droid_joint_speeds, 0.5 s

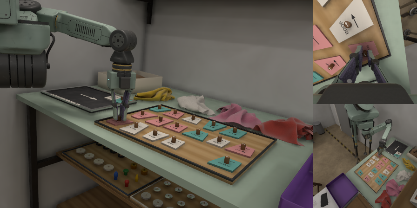R joints -93 108 82 139 72 81 -136, 516 106 37, 0 0 -100, -100 0 0, 13. Torso joints 543. Base. Camera 248 -710 319, 43 86 -26, 90 -42 9

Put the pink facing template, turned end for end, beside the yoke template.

[0.00, 0.00, -0.01, 0.00, -0.01, 0.00, 0.00, 0.93, 0.000, 0.000, 0.000, 0.000]
